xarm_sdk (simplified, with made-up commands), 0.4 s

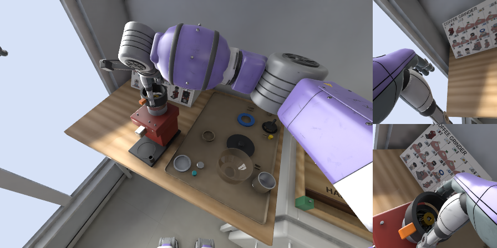R 481 123 251, 0 0 -100, 100 5 0, 89, tips 16 -7 125, 24 97 125, 7 97 126, -10 43 56. L 356 449 416, 9 0 -100, -100 0 -9, 96, tips 15 12 123, 21 -106 124, 4 -106 125, -13 -107 122. Base. Head 1 51. Camera 76 2 580, 63 1 -78, 2 -100 0
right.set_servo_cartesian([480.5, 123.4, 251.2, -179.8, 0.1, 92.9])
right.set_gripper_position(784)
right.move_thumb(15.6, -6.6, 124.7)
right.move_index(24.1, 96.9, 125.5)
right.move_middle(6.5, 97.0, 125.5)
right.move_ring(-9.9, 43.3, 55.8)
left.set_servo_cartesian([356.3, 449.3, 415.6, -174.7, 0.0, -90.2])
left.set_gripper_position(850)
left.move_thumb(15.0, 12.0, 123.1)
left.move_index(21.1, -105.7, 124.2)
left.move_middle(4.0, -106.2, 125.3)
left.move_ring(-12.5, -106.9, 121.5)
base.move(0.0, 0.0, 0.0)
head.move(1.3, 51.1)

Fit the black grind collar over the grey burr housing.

right.set_servo_cartesian([484.4, 121.8, 248.9, -174.4, 0.0, 92.9])
right.set_gripper_position(652)
right.move_thumb(15.6, 11.4, 127.7)
right.move_index(22.7, 82.5, 127.0)
right.move_middle(6.6, 87.5, 125.3)
right.move_ring(-9.9, 43.4, 55.8)
base.move(0.1, 0.1, 0.0)
